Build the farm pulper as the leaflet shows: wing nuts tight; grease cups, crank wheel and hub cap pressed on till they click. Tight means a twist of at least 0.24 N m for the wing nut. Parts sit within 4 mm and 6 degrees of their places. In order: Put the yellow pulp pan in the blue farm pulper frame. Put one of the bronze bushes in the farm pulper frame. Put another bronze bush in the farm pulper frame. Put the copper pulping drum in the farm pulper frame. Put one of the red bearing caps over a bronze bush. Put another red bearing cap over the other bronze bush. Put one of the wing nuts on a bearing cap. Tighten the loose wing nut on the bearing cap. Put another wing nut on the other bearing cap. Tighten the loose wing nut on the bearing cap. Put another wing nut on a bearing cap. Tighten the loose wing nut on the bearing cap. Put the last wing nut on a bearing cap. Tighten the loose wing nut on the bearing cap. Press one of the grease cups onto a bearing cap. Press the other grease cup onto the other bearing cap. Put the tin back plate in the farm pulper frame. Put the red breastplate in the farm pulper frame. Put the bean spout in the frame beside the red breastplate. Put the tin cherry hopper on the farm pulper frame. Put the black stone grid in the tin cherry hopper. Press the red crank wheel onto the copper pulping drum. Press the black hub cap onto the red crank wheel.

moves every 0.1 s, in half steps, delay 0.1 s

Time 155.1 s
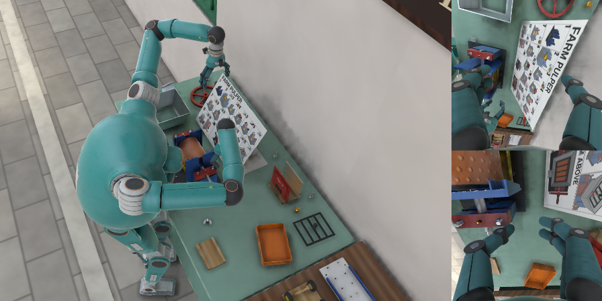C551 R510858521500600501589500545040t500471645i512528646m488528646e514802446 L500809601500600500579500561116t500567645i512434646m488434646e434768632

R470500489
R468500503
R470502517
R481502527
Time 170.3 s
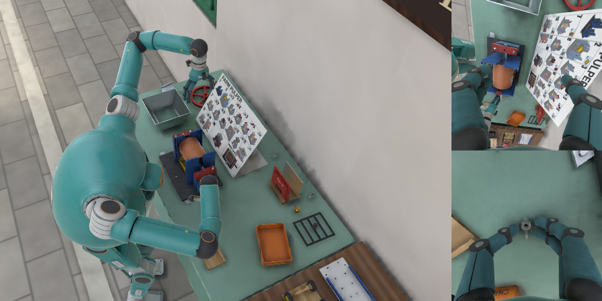C551 R495891476500600500507500600025t500478645i512521647m488520646e493815403 L483809579500600500580500560116t500567645i512434646m488434646e417768610

hold
hold
Rt500504500i500496500m500496500
hold
hold
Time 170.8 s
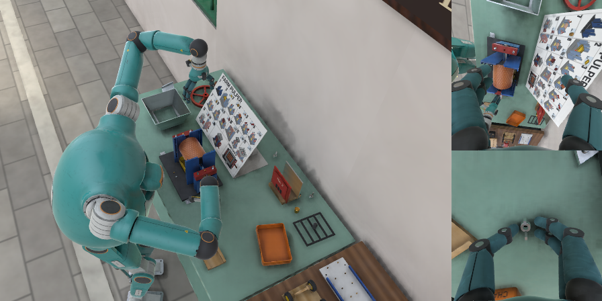C551 R496892476500600500506500600023t500479645i512519646m488519646e493816403 L483809579500600500580500560116t500567645i512434646m488434646e417768610

Rt500504500i500496500m500496500
Rt500504500i500496500m500496500
Rt500504500i500496500m500496500
Rt500504500i500496500m500496500
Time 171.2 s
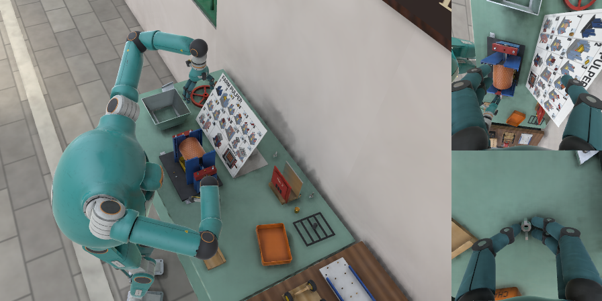C551 R496892476500600500507500600015t500483645i512515646m488514646e493815403 L483809579500600500580500560116t500567645i512434646m488434646e418768610

Rt500505500i500496500m500496500
Ri500496500m500496500
Rt500503500i500495500m500496500
Rt500500499i500501500m500496500
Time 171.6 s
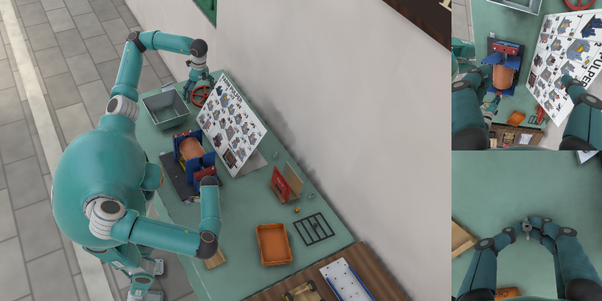C551 R496892475500600500507500600010t500485646i512512647m488511646e493815403 L483809579500600500580500560116t500567645i512434646m488434646e417768610

Rt500503499i500498499m500499500
Rt500507497i500497498m500498498
Rt500511497i500494498m500496498
Ri500494498
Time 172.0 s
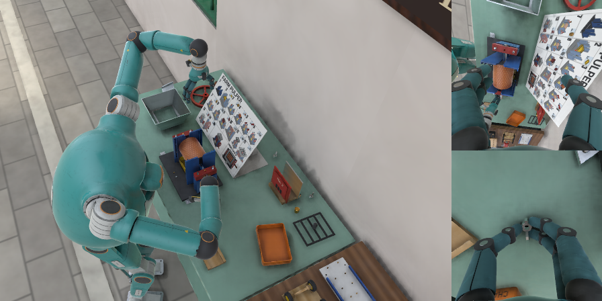C551 R496892476500600500507500600008t500485645i512511646m488509646e493815403 L483809579500600500580500560116t500567645i512434646m488434646e418768610

Rt500509497m500495498
Ri500493498
R499496502m500494498
R499482502
R500468500
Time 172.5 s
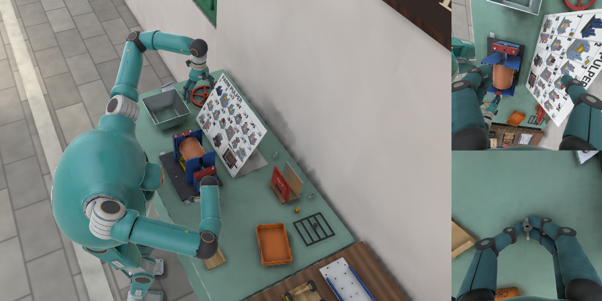C551 R496892476500600500506500600007t500486645i512511647m488510646e493815403 L483809579500600500580500560116t500567645i512434646m488434646e418768610

R501464498
R498452504500506500500
R496430518500516500500
R493412534500530500500e511452529
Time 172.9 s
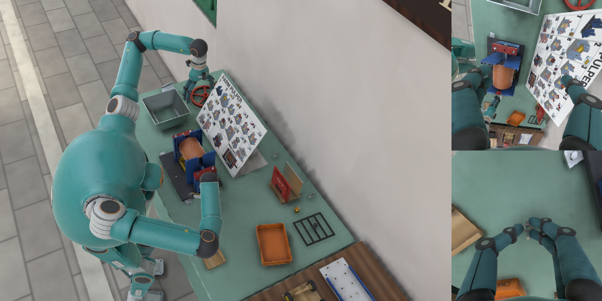C551 R496884476500600500508500600007t500486645i512511647m488509646e494811402 L483809579500600500580500560116t500567645i512434646m488434646e417768610

R489406548500546500500e511448544
R492414558500556500500
R500428564500560500500
R506444569499560502500
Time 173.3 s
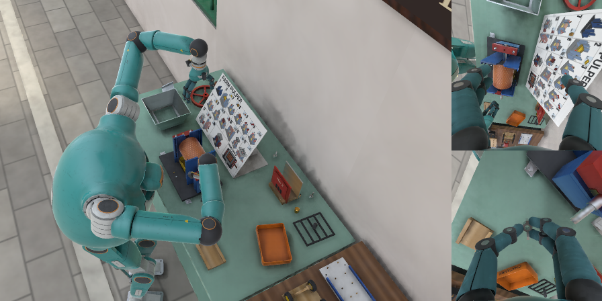C551 R494864486501600500538499592007t500486645i512511647m488509646e496801411 L483809579500600500580500560116t500567645i512434646m488434646e417768610

R508456574499560502500
R509462583500560500500
R513464593501558498500
R514478590501548498500
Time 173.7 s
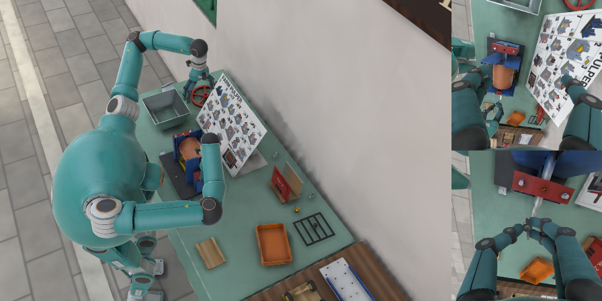C551 R496854502500600500575500566007t500486645i512511647m488509646e496796427 L483809579500600500580500560116t500567645i512434646m488434646e418768610

R515506575500530500500
R512518551501516498500
R505512522
hold
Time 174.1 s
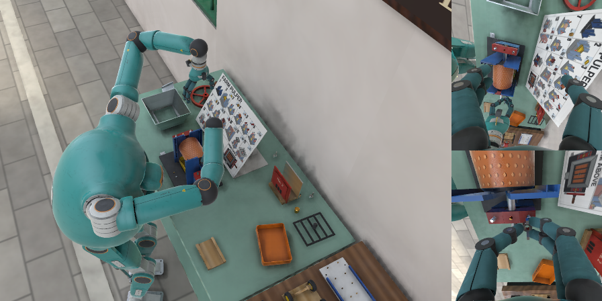C551 R499853518500600499589501545007t500486645i512511647m488509646e492796444 L483809579500600500580500560116t500567645i512434646m488434646e418768610

hold
hold
R498510499505498498500e505500489
R496518498507496494500
